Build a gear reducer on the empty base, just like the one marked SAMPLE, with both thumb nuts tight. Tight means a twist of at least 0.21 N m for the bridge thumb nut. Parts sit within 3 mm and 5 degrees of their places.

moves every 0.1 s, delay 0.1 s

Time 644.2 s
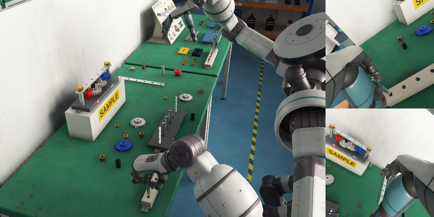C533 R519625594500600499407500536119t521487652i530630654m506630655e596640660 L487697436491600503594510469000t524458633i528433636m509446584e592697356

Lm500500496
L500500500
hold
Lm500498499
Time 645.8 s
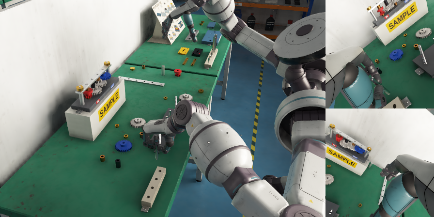C533 R519625594500600500407500536119t521487652i530630654m506630655e596640660 L495689474492600503589509456000t524458633i528433636m509444579e575654357

L510492549502507500500
L509491548502507500500
L509491548501507500500
L509490548501507500500
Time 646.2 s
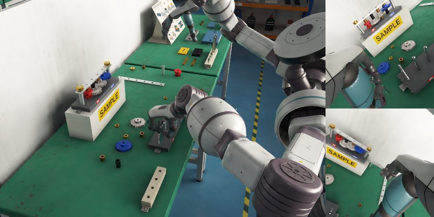C533 R519625594500600500407500536119t521487652i530630654m506630655e596640660 L499685495492600504585509447000t524458633i528433636m509444579e563622370

L509491549501507500500
L509491548502507500500
L509491548501507500500
L509491548501506500500e479472539
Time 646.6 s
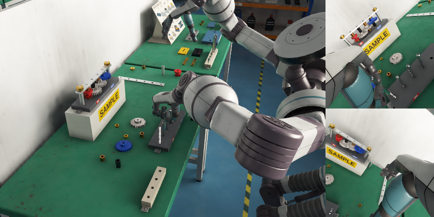C533 R519625595500600500407500536119t521487652i530630654m506630655e596640660 L502682512493600505580509441000t524458633i528433636m509444579e557608381

L510492549501506500500e480474539
L510494548502506500500
L509494548502506500500
L509497548501506500500
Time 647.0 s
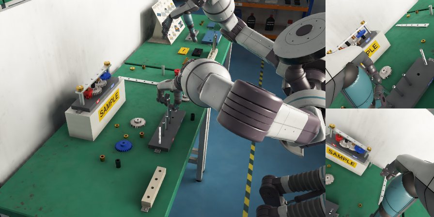C533 R519625595500600500407500536119t521487652i530630654m506630655e596640660 L506680531493600506575509434000t524458633i528433636m509444579e549597398

L509501548501506500500
L510506548501505500500e475499542
L509516543501505500500e465523533
L506526536501504500500e462534527
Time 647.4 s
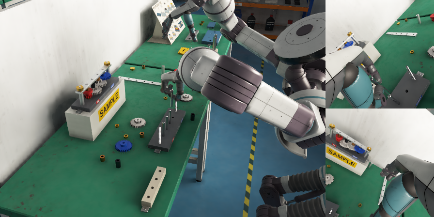C533 R519625595500600499407500536119t521487652i530630654m506630655e596640660 L511682553494600507569509428000t524458633i528433636m509444579e537593420

L503534524501503500500e470530522
L501535513501502500500e475533511
L501531504e480534501
L500525500e485529498
